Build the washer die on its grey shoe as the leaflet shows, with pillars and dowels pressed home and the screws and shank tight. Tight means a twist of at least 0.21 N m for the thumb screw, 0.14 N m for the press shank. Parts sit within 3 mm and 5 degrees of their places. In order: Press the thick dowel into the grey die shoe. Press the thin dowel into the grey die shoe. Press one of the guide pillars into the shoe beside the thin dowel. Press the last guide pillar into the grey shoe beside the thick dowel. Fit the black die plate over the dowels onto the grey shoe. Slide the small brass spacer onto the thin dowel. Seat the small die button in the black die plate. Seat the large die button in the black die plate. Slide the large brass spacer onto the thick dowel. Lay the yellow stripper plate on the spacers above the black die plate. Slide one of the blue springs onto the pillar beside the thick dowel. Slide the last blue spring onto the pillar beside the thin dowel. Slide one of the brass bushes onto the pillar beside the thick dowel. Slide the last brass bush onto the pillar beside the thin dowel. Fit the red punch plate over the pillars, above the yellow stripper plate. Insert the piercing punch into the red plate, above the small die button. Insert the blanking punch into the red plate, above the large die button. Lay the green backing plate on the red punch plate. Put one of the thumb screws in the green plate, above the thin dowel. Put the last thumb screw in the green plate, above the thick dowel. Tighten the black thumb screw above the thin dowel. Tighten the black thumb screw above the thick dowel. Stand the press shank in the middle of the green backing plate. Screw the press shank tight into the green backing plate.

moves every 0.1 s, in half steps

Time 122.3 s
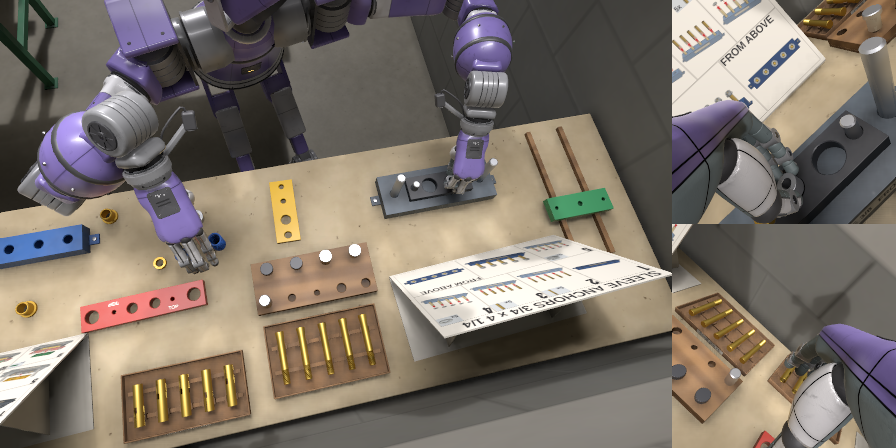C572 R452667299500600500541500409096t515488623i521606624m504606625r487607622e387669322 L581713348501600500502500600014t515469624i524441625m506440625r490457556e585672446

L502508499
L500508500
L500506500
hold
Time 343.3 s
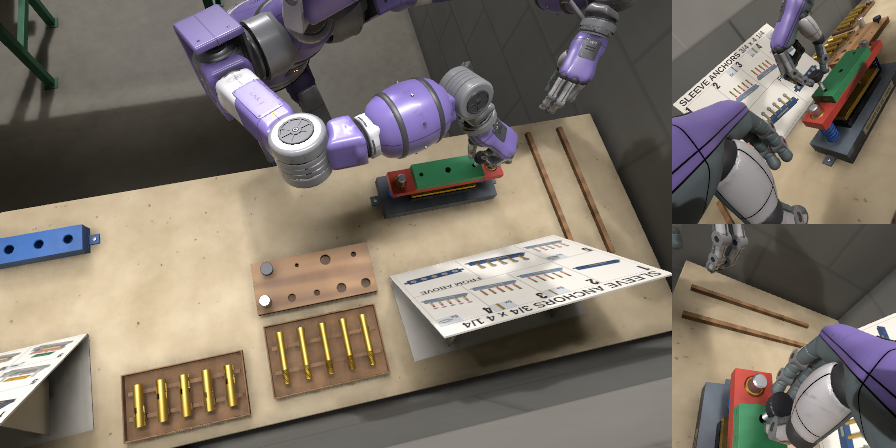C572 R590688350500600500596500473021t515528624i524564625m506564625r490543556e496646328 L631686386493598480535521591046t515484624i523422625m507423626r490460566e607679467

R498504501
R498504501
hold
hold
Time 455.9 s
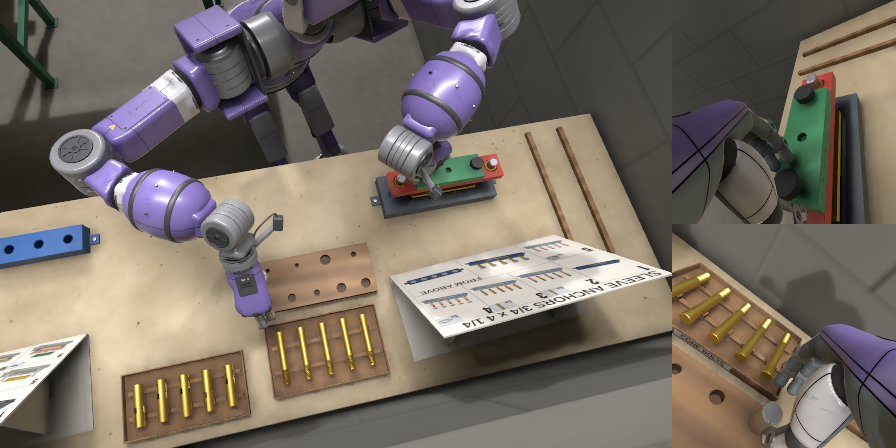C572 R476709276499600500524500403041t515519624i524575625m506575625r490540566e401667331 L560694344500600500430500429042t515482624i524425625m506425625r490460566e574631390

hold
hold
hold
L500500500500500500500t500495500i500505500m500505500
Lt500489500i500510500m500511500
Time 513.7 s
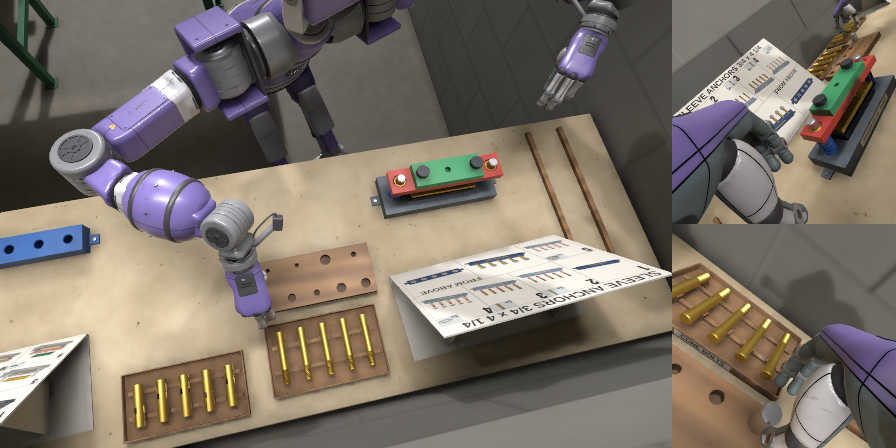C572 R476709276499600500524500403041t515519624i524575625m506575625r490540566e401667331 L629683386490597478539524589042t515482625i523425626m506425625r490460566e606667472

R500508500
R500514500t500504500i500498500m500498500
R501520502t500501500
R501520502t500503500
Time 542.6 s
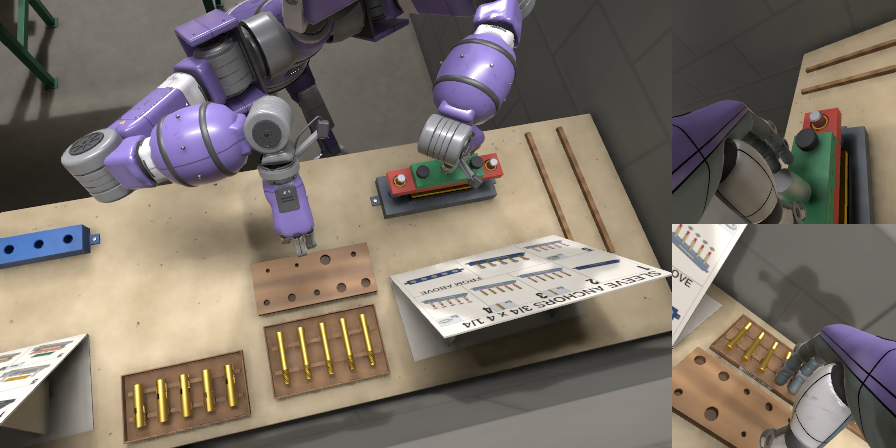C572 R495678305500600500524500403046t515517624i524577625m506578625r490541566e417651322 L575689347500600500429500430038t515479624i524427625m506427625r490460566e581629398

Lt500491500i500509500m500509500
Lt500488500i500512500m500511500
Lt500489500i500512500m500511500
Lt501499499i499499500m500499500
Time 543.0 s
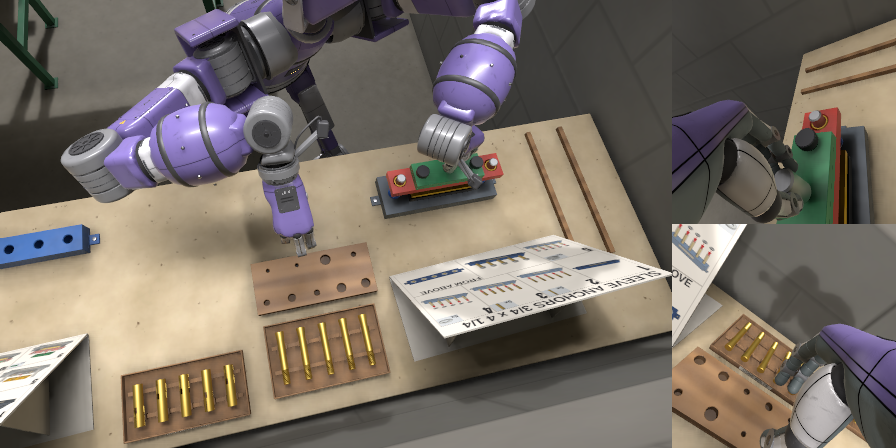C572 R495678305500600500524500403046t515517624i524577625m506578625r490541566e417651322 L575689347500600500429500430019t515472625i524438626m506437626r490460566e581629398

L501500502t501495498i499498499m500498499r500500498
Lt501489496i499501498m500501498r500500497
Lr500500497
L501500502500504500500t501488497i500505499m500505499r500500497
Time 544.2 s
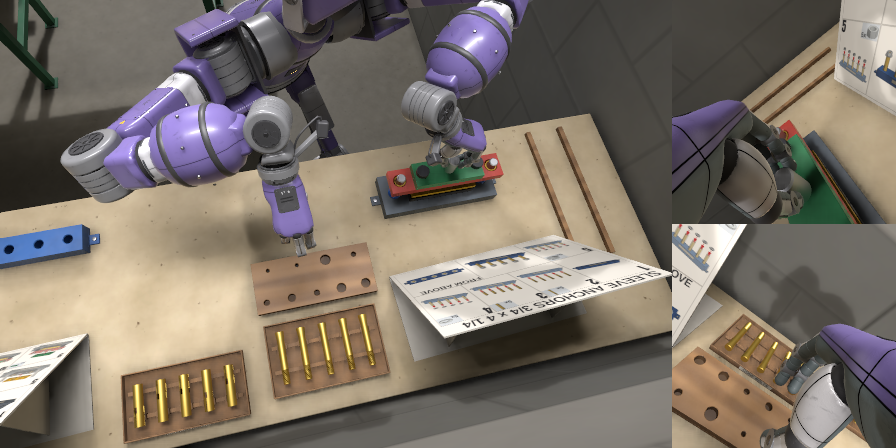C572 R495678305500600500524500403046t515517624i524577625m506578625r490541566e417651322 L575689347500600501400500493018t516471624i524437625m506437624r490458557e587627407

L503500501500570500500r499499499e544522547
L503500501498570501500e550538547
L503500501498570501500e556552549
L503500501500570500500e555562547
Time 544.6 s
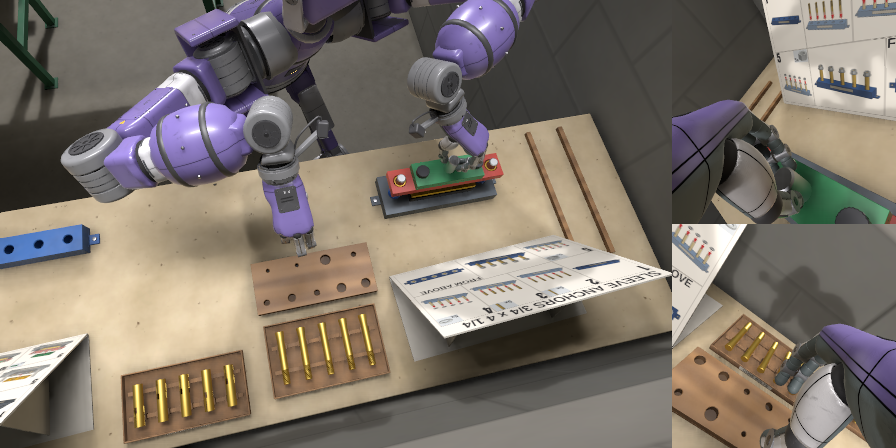C572 R495678305500600500524500403046t515517624i524577625m506578625r490541566e417651322 L575689347500600500406500535018t516470624i524437625m506437624r489457556e596634417

L503500501500570500500e547558550
L504500499500570500500e537544556
L502500499498572501500e530536559
L502500499498572501500e526534556
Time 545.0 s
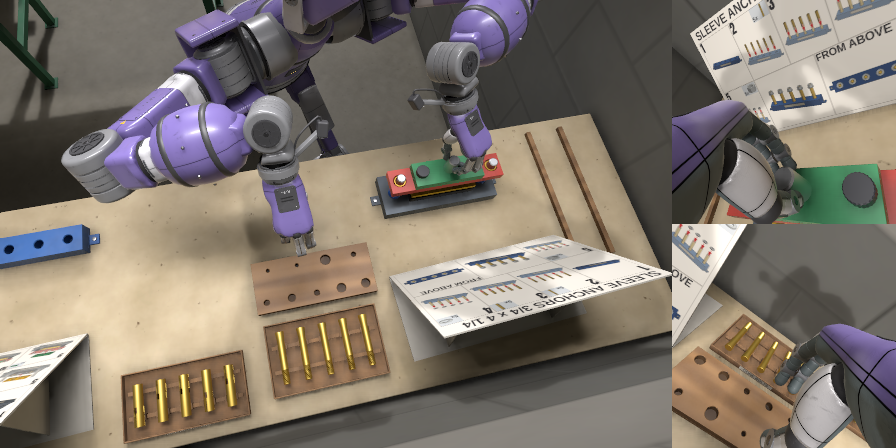C572 R495678305500600500524500403046t515517624i524577625m506578625r490541566e417652322 L575690347500600501435500576018t516470624i524437625m506437624r489457556e604643427

L502500499498572501500e523534553
L502500499500570500500e517532545
L502500499500570500500e513532538
L502500499500570500500t498489497i499505499e512530530
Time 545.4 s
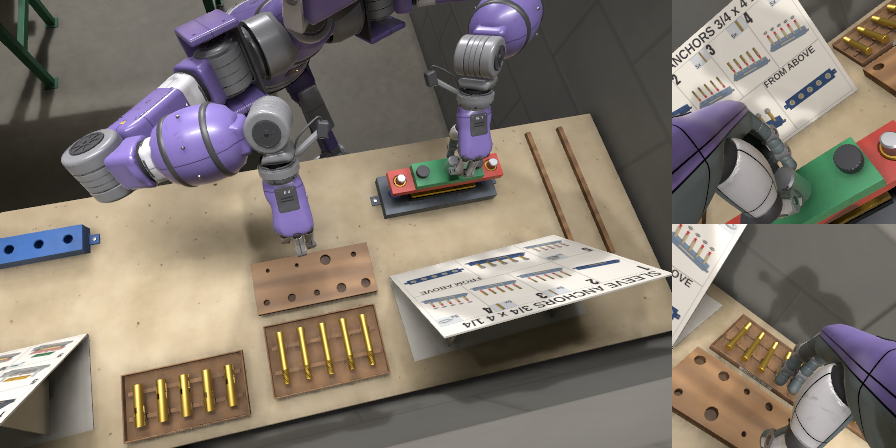C572 R495678305500600500524500403046t515517624i524577625m506578625r490541566e417651322 L575690347501600501479499598018t516470624i524436625m506437624r489457556e608650436

L502498499498570501500e510530520
L501498497499572503500e508524510
L500500500499570503500
L500500500500570500500
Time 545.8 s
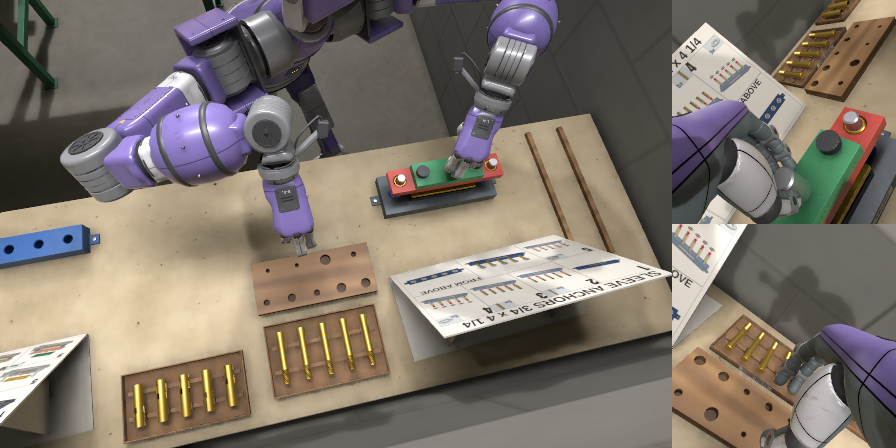C572 R495677305500600500524500403046t515517624i524577625m506578625r490541566e417651323 L575689347500600500528500596018t515470624i523436625m506437624r489457556e610655438

L502500499500570500500
L501500497500570500500
L501500497498566501500
L500500500500558500500e496508461
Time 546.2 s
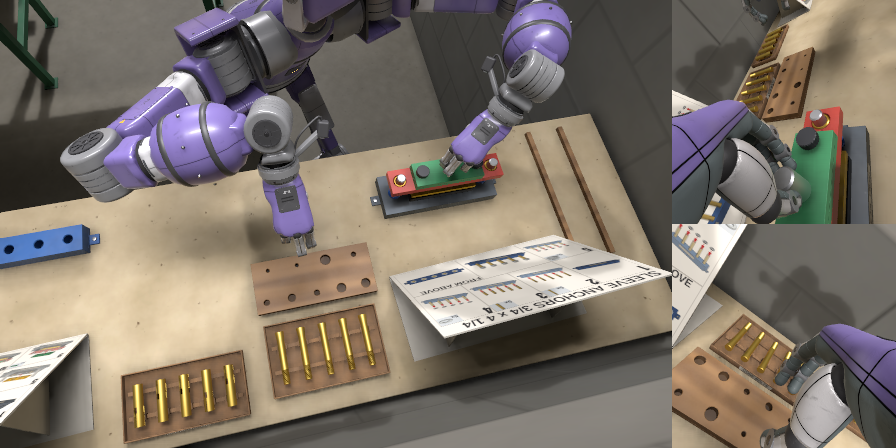C572 R495678305500600500524500403046t515517624i524577625m506578625r490541566e417651323 L575690347500600499573501568018t515469624i523436625m506436624r489457556e610659432

L499500498500544500500e495502470
L499500498500530500500
L500500500500516500500
hold
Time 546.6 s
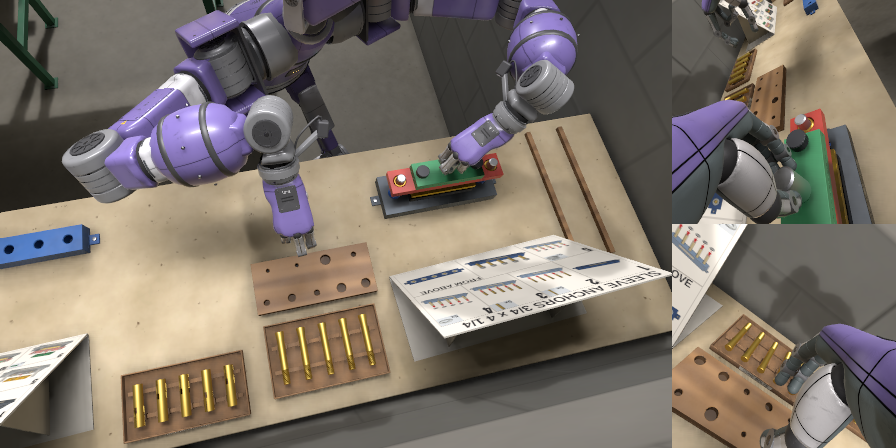C572 R495678305500600500524500403046t515517624i524577625m506578625r490541566e417652322 L575690347500600499585501553018t515469624i523436625m506437624r489457556e609660427

hold
Lt500491498
Lt500496499i500502499m500502499
Lt500501500i500499500m500499500
hold
Lt500501500i500498500m500498500
Lt500502500i500498500m500498500
Lt500504500i500496500m500496500
Lt500508500i500493500m500493500r500502504
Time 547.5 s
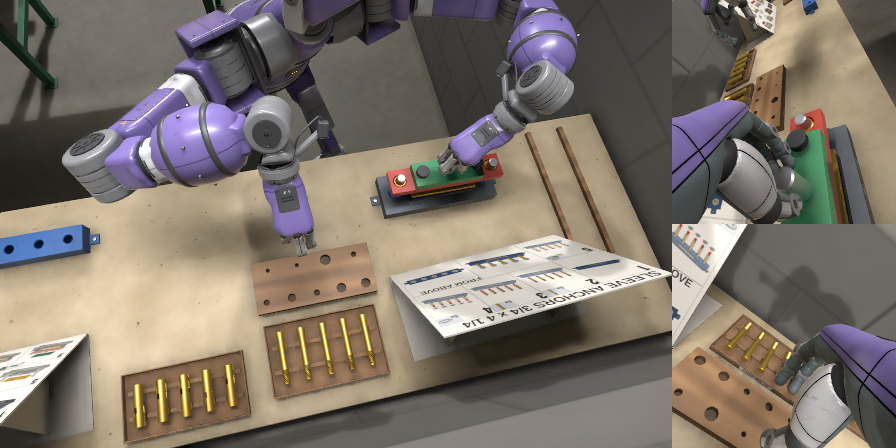C572 R495678305500600500524500403046t515517624i524577625m506578625r490541566e417652322 L575690347500600500585500553025t515473624i524433625m506433625r489457556e609660427

Lr501503506
Li500496500m500496501r501502508
Lm500498501
Lr500500504
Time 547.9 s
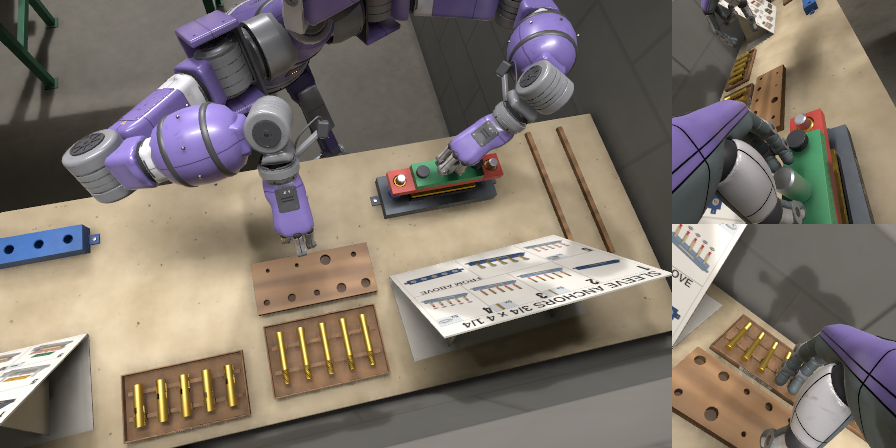C572 R495678305500600500524500403046t515517624i524577625m506578625r490541566e417652322 L575690347500600500585500553038t515479624i524427625m506427625r490460564e609660427

hold
L500500500500488500500
L500498500500472500500
L498498501500450500500
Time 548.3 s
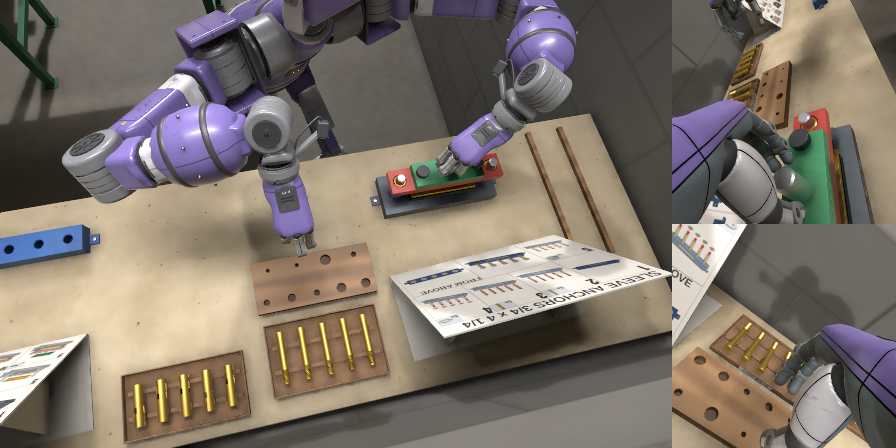C572 R495678305500600500524500403046t515517624i524577625m506578625r490541566e417652322 L575690347500600500579500561038t515480624i524427625m506427625r490460566e609660429

L501500502500432500500
L501500502500416500500e501474547
L501500502500408500500e496466540
L498500501500402500500
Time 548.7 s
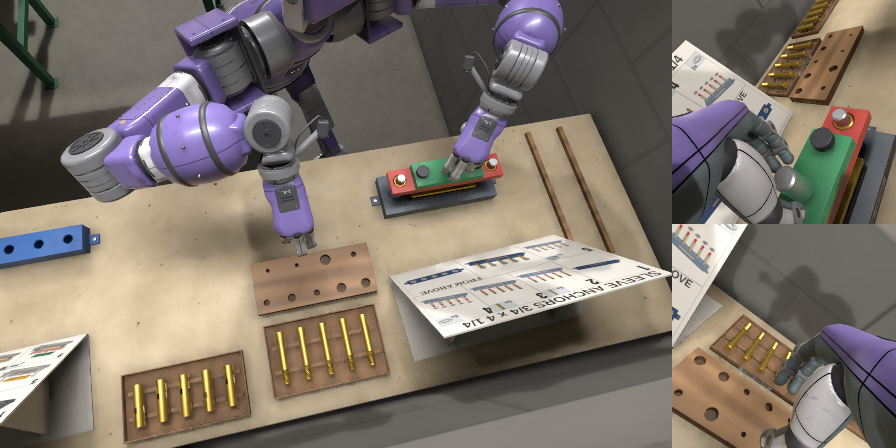C572 R495677305500600500524500403046t515517624i524577625m506578625r490541566e417651322 L575689347500600500543500590038t515480624i524427625m506427625r490460566e609655438

L498502501500400500500
L497496497498400501500
L499500498500400500500
L500500500500400500500
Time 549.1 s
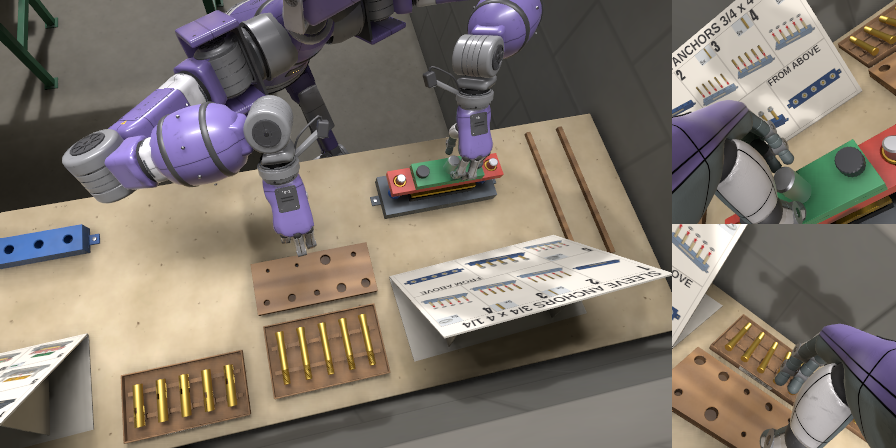C572 R495678305500600500524500403046t515517624i524577625m506578625r490541566e417652322 L575690347500600500466500594038t515480624i524427625m506427625r490460566e607648435

L500500500499400498500e477468423
L499500498502398499500e468470414
L499500498502400499500e459464411
L498502501502400499500e451460418
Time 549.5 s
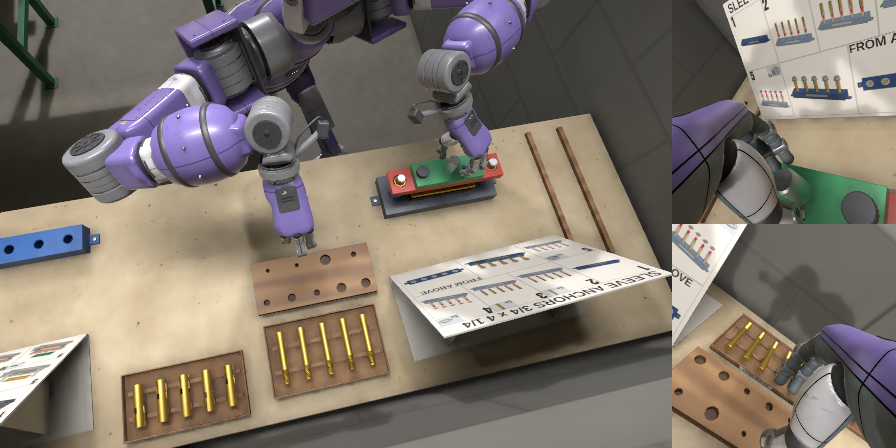C572 R495678305499600500524500403046t515517624i524577625m506578625r490541566e417652322 L575690347499600500413500550038t515480624i524427625m506427625r490460566e601641419

L498498501502400499500e451468423
L498502501502402499500e448476428
L497500499502400499500e441464437
L498500501502404499500e435454450
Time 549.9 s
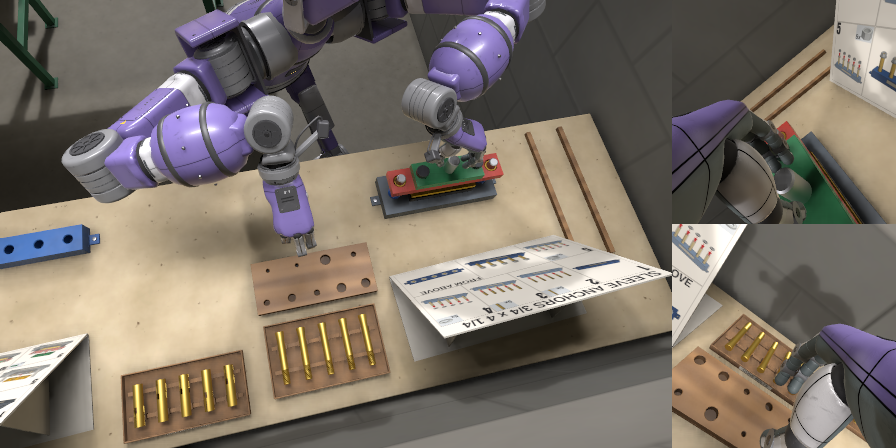C572 R495678305500600500524500403046t515517624i524577625m506578625r490541566e417651322 L575690347500600500402500482038t515480624i524427625m506427625r490460566e591635405

L500498500502412499500e444462460
L500500500502428499500e456474470
L500500500500446500500e470486477
L500500500500468500500
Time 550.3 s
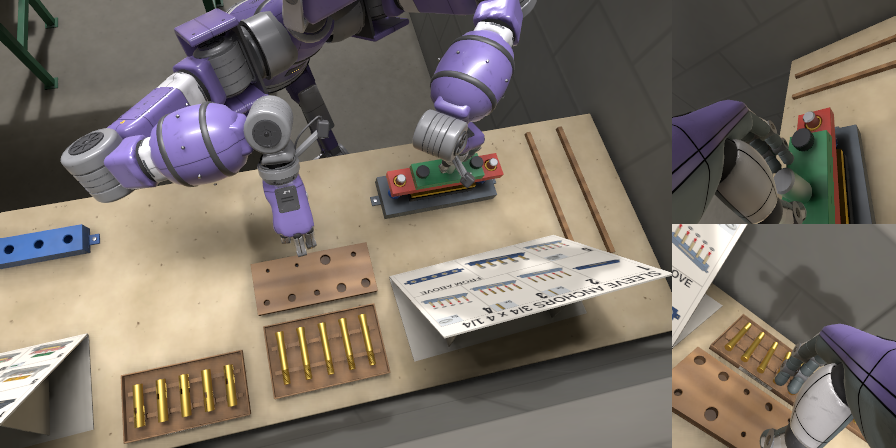C572 R495678305500600500524500403046t515517624i524577625m506578625r490541566e417651322 L575690348500600501422500437038t515480624i524427625m506427625r490460566e581629398

hold
L500500500
hold
Lt500499500m500501500
L500500500500500500500t500494500i500506500m500507500
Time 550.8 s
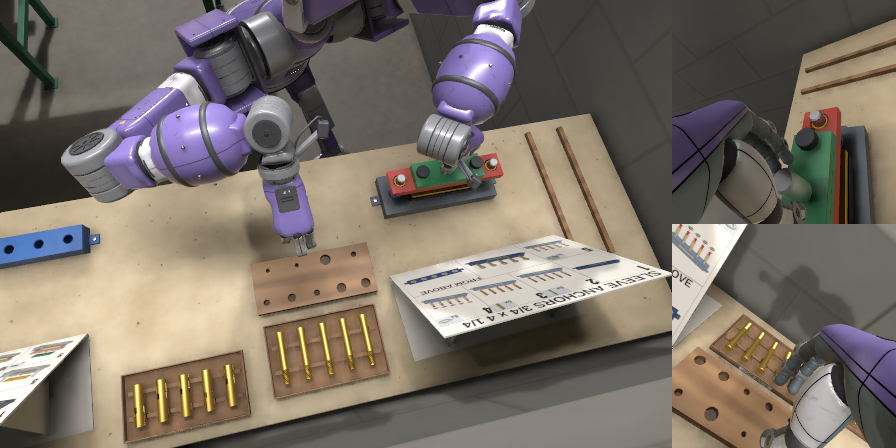C572 R495678305500600500524500403046t515517624i524577625m506578625r490541566e417651322 L575690348500600501428500430038t515480624i524427625m506427625r490460566e581629398

Lt500488500i500511500m500512500
Lt500489500i500511500m500512500
Lt500491500i500507500m500506499
Lt500503500i500505500m500501499
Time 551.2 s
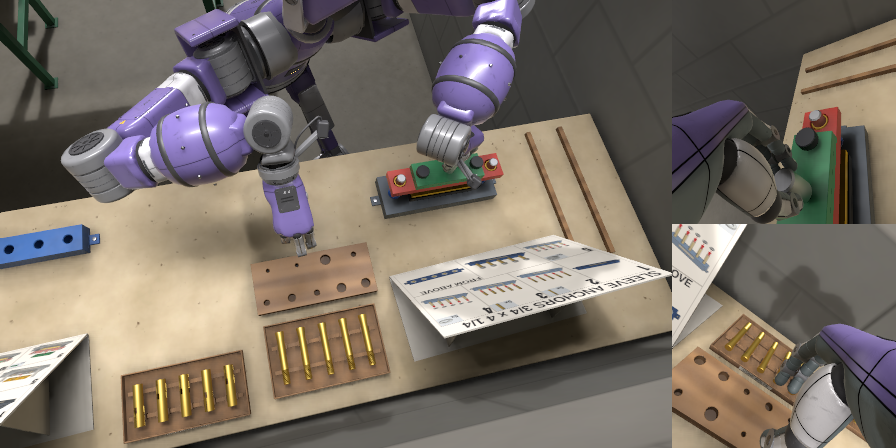C572 R495678305500600500524500403046t515517624i524577625m506578625r490541566e417651322 L575689348500600500428500430020t515472625i524437626m506437626r490460566e581629398

Lt501496498i500501499m500503498
Lt501490497i499503499m500506498r500499498
Lt501485496i499504498m500507498r500500497
L500500500500508500500r500500497
L500500500500520500500i499506498r500500497
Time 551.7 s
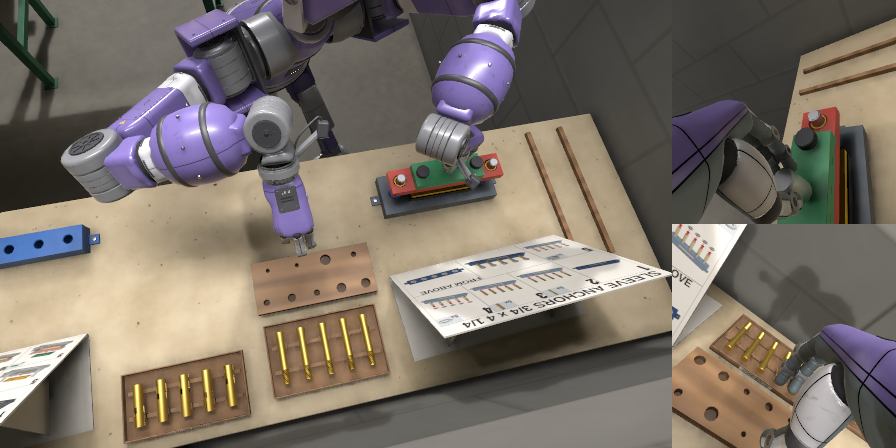C572 R495678305500600500524500403046t515517624i524577625m506578625r490541566e417651322 L575690348500600501427501432018t515471624i524438625m506438625r490460563e581629398

L500500500500534500500r500500497
L500498500500548500500r500500497
L500498500500560500500
L502500499498566501500r500499497e522492539
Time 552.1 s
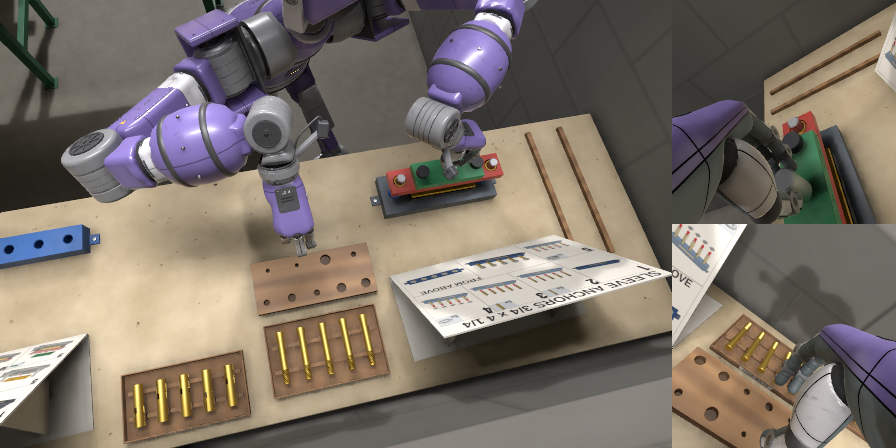C572 R495678305500600500524500403046t515517624i524577625m506578625r490541566e417651322 L575690347500600501407501464018t515471624i524438625m506438625r490460559e584628402

L502500499498568501500e526492544
L500500500500568500500e528498545
L500500500500570500500i499505499r500499498e537510546
L500500500500570500500e548530546
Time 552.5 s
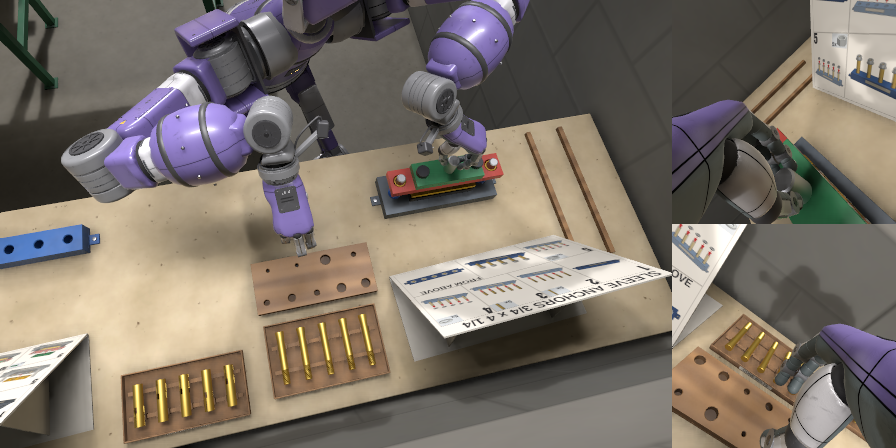C572 R495678305500600500524500403046t515517624i524577625m506578625r490541566e417651322 L575690347500600500400500507018t515471624i524438625m506438625r490459557e590628411

L500500500501568502500e553548544
L500500500501568502500e554556545
L500500500500568500500e550560547
L500500500500570500500
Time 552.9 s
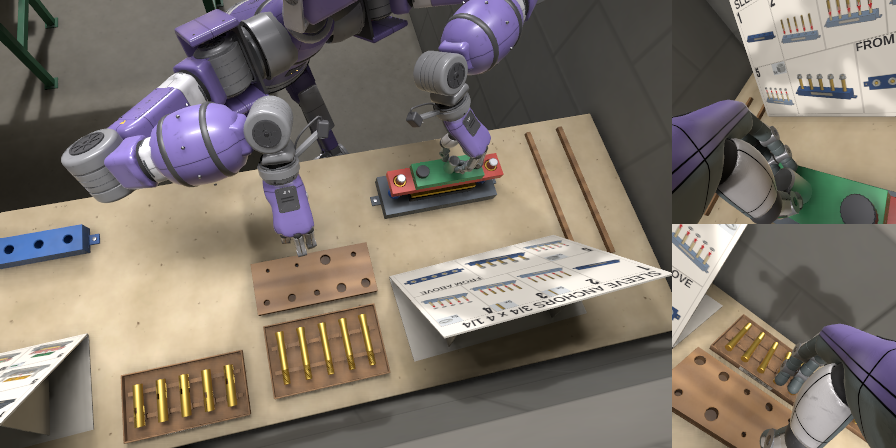C572 R495678305500600500524500403046t515517624i524577625m506578625r490541566e417651322 L575690347500600500415500553018t515471624i524437625m506438626r490458556e600638420

L500500500500568500500i499506498r500499500
L500500500498568501500
L500502500499570503500
L500502500501568502500e519528548
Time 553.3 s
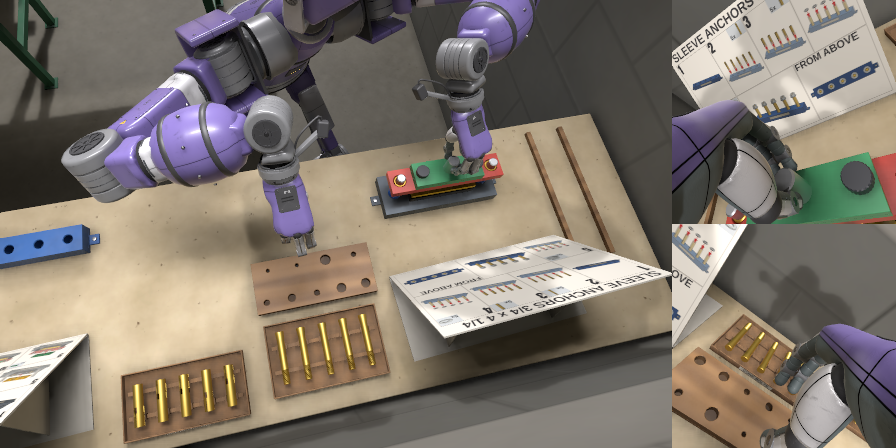C572 R495678305500600500524500403046t515517624i524577625m506578625r490541566e417651322 L575690347500600500456500590018t515471624i524438625m506438625r490457556e606646431

L500502500500570500500e514526542
L501502502500570500500e511526534
L501502502500570500500
L500502500500568500500
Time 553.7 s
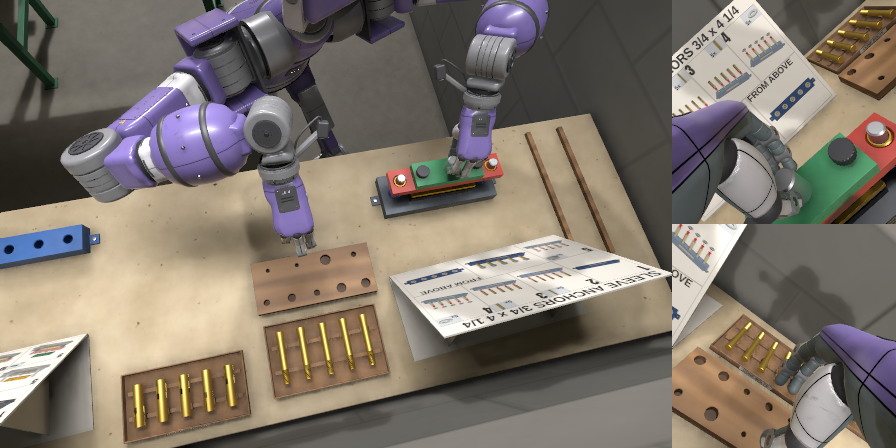C572 R495678305500600500524500403046t515517624i524577625m506578625r490541566e417651322 L575690347501600500503500600018t515471624i524437625m506438625r490457556e609652438

L500500500501570502500
L501500502501570502500
L501500502500570500500
L501500502499570498500t499488496
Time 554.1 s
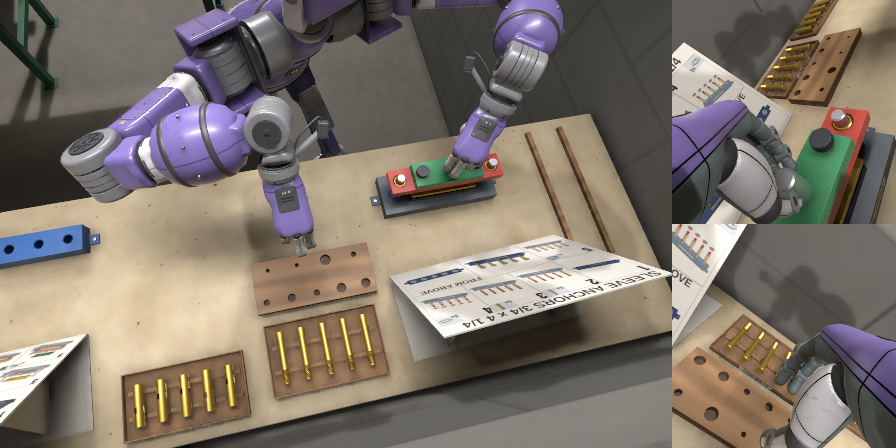C572 R495678305500600500524500403046t515517624i524577625m506578625r490541566e417651322 L575690347500600500545500590018t515470624i524437625m506438626r490457556e610657437

L501500502500568500500e498510467
L501500502500564500500
L501500502500552500500
L500500500502538499500
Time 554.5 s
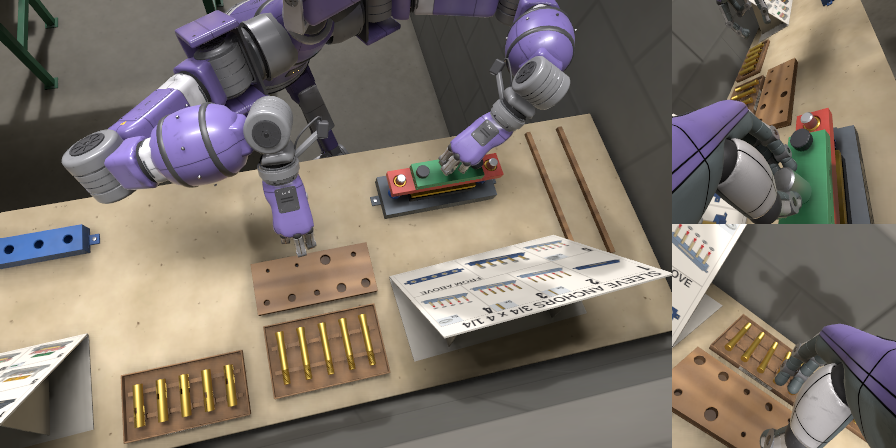C572 R495678305500600500524500403046t515517624i524577625m506578625r490541566e417652322 L575690347499600499581501559018t515470624i524437625m506438626r490457556e609659430

L500500500502522499500
hold
L501500502499502498500
hold
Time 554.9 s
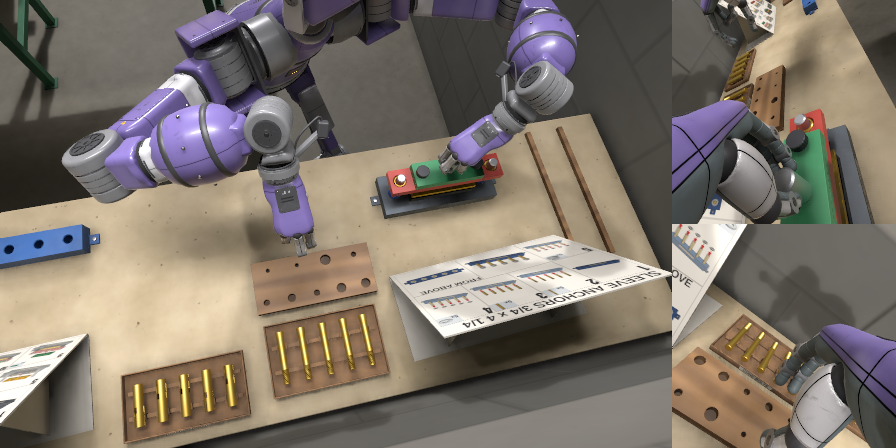C572 R495678305500600500524500403046t515517624i524577625m506578625r490541566e417652322 L575690347500600500585500553018t515470624i524437625m506438626r490457556e609660427

Lt500490497i499506498
Lt500495499i500503499m500503499
Lt500501500i500499500m500499500
hold
Lt500502500i500498500m500498500
Lt500502500i500498500m500498500
Lt500504500i500496500m500497500
Lt500508500i500492500m500489499r500502504
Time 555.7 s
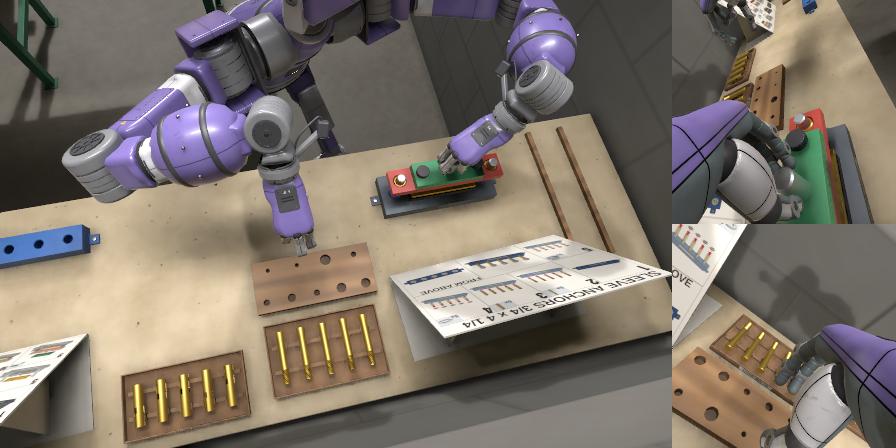C572 R495678305500600500524500403046t515517624i524577625m506578625r490541566e417652322 L575690347500600500585500553025t514474624i524433625m506434626r490457556e609660427

Lt500506500m500491499r500503506
Lm500495499r500502508
hold
L500500500500488500500r500500504
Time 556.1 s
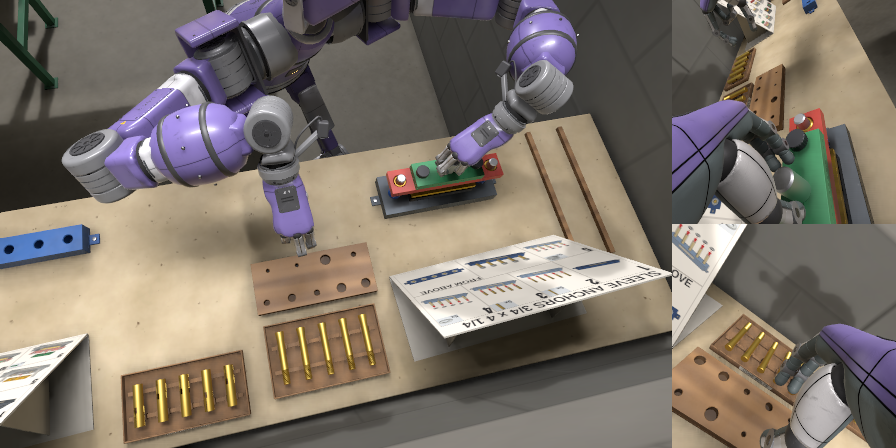C572 R495678305500600500524500403046t515517624i524577625m506578625r490541566e417652322 L575690347500600500584500554038t514480624i524427625m506426625r490460564e609660427

L500500500500472500500
L500500500500450500500
L500500500500432500500e503480546
L500500500500418500500e501474547
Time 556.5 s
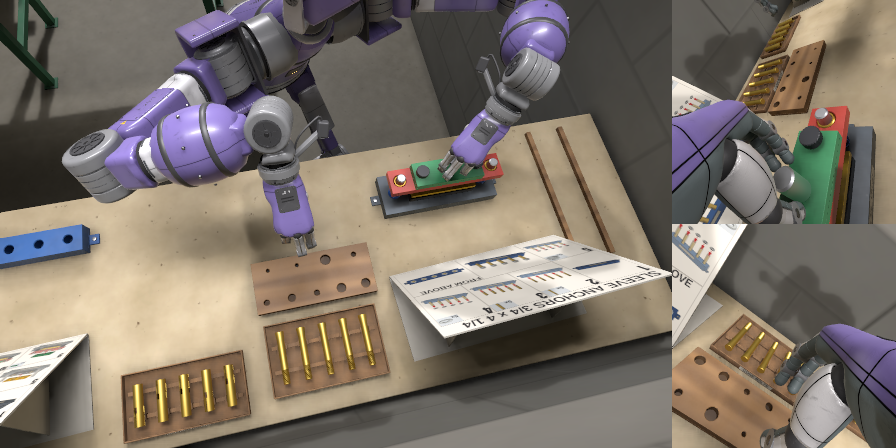C572 R495678305500600500524500403046t515517624i524577625m506578625r490541566e417652322 L575690347500600500563499578039t514480624i524427625m506426625r490460566e610658433

L500500500500408500500e498470539
L498500501500402500500
L498500501500402500500
L500498500498402501500
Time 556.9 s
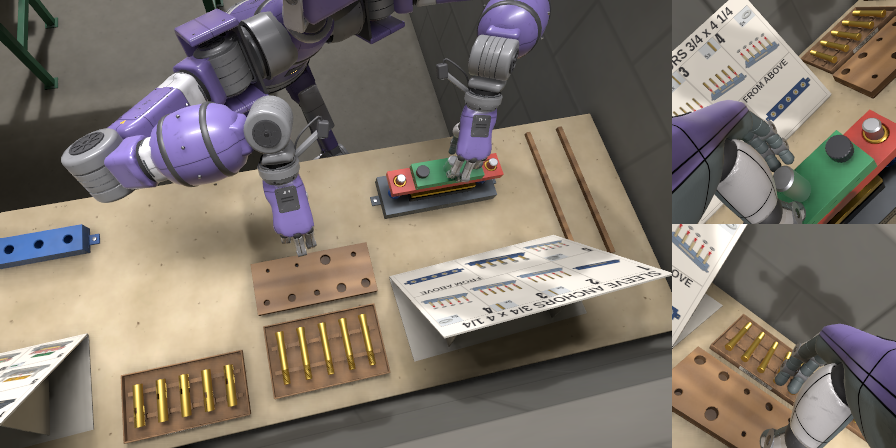C572 R495678305500600500524500403046t515517624i524577625m506578625r490541566e417651322 L575690347500600501492499600039t514480624i524427625m506426625r490460566e609652438

L500500500498400501500e483456462
L500500500500400500500e481466439
L500498500502400499500e477472423
L499500498502400499500e468470414
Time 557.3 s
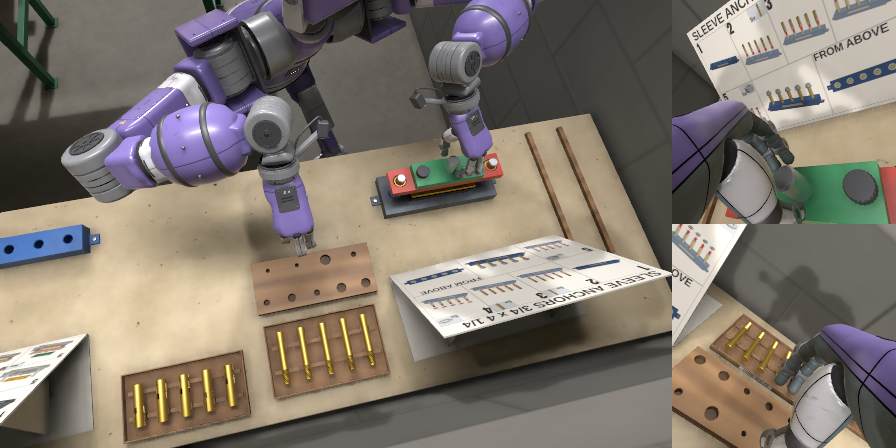C572 R495678305500600500524500403046t515517624i524577625m506578625r490541566e417651322 L576690347499600500429499571039t514480624i524427625m506426625r490460566e605645428

L499498498501400497500e458458413
L498500501501400497500e451458418
L498500501502398499500e448468422
L500500500502400499500e448474428
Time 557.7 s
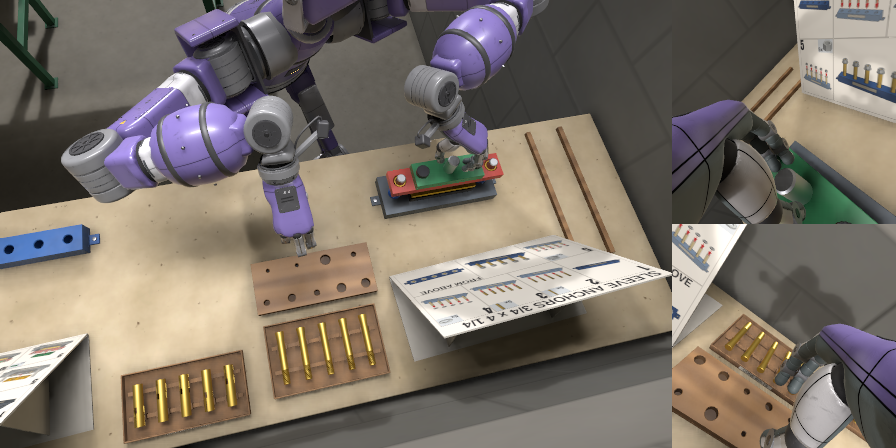C572 R495678305500600500524500403046t515517624i524577625m506578625r490541566e417651322 L575690347500600499400500508039t514480624i524427625m506426625r490460566e596638412

L500502500502400499500e442464439
L498500501502406499500e442460450
L498500501502412499500e447470458
L499498498500428500500e455478468
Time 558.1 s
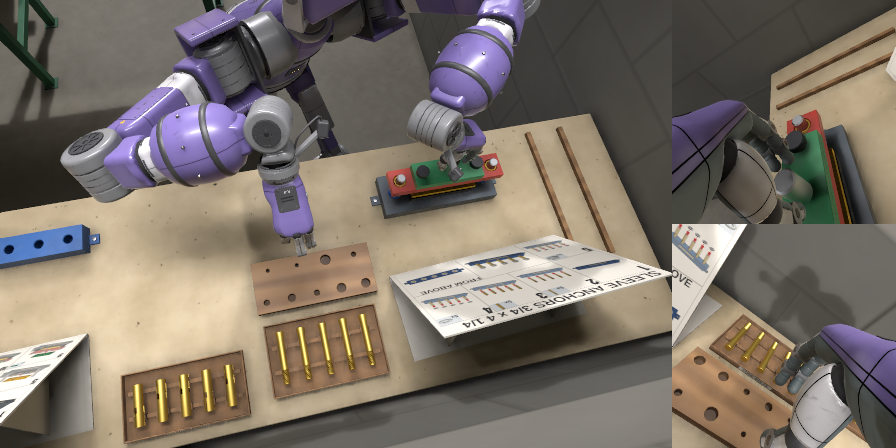C572 R495678305500600500524500403046t515517624i524577625m506578625r490541566e417651322 L575690348500600500416500446039t514480624i524427625m506426625r490460566e585631401

L499500498500446500500e466484479
L500498500500468500500e480490488
hold
hold
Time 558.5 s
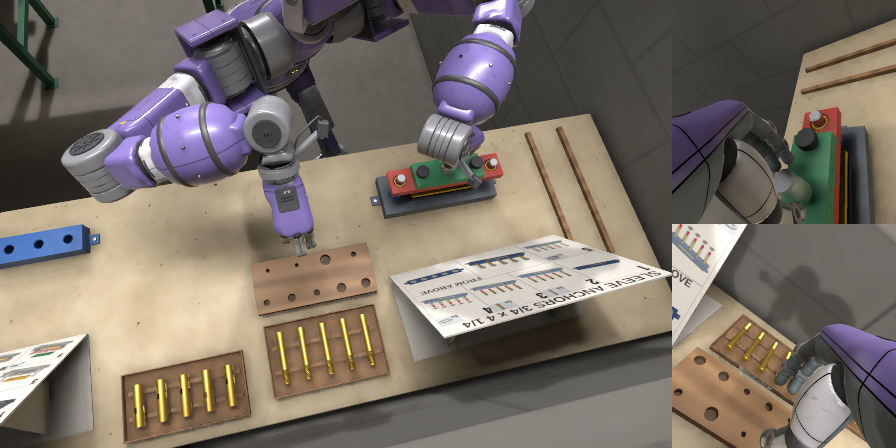C572 R495678305500600500524500403046t515517624i524577625m506578625r490541566e417651322 L575690348500600500428500430039t514480624i524427625m506426625r490460566e581629398

hold
Lt501497500i500504500m500503500
Lt501491500i500509500m500509500
Lt501489500i500512500m500511500
Lt500490500i500511500m500511500
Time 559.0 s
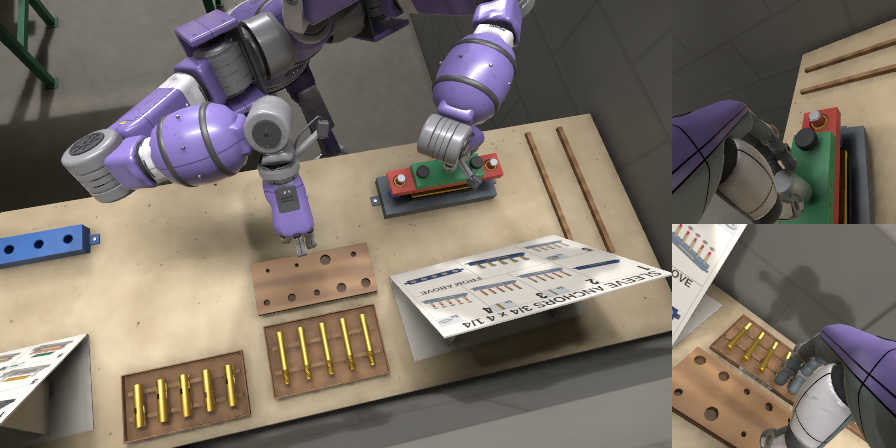C572 R495678305500600500524500403046t515517624i524577625m506578625r490541566e417651322 L575690347500600500428500430021t515472624i524437626m507436625r490460566e581629398

Lt500503500i500505500m500504500
Lt500500499i499501500m500499500
Lt500494498i499503499m500501499r500500499
Lt501487497i499504498m500504498r500500497
L498500501500502500500t501490499m500503499
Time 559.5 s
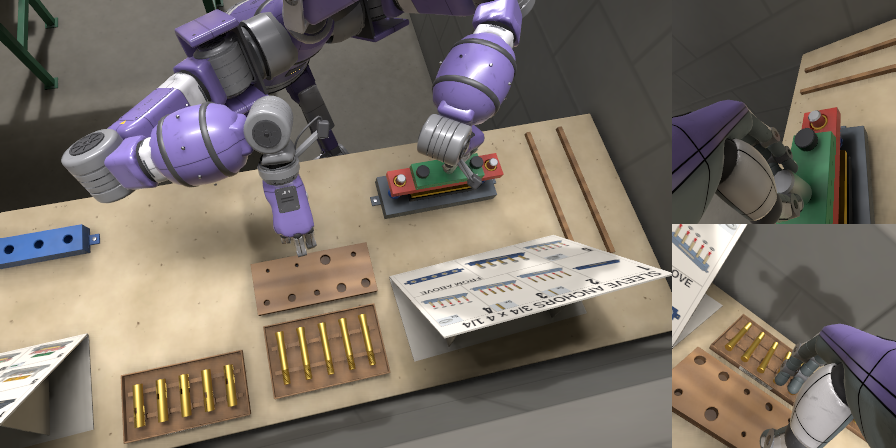C572 R495678305500600500524500403046t515517624i524577625m506578625r490541566e417651322 L575690347500600500428500430019t515472624i524439626m507437625r490460565e581629398

L500500500500512500500t501492499r500500497
L500500500500528500500t501492498i499505499m499503499r500500497
L501500502500544500500t500491498
L501500502500554500500r500500497
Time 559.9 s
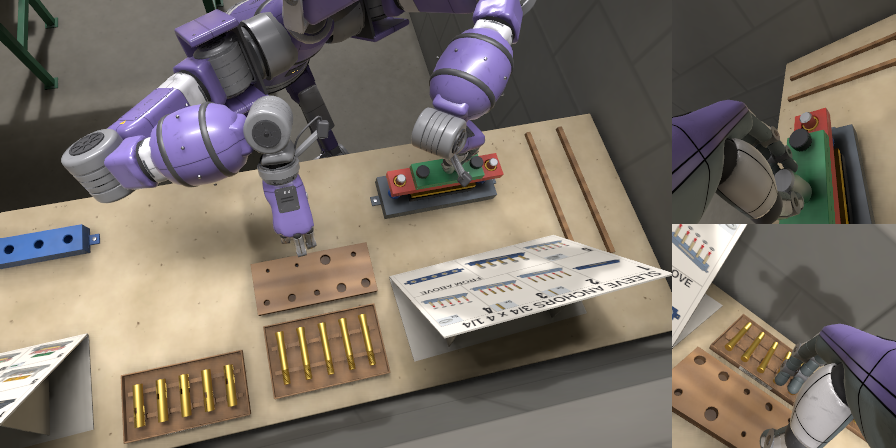C572 R495678305500600500524500403046t515517624i524577625m506578625r490541566e417651322 L575690347500600500420500441019t516471624i524438626m506437625r490460561e582628400

L501502502500562500500m500503499
L501502502500568500500t499489497i499506498m500504499r500499497e523492538
L501502502500568500500t499488497i499507498e526494544
L501502502501570502500r500499498e535506545
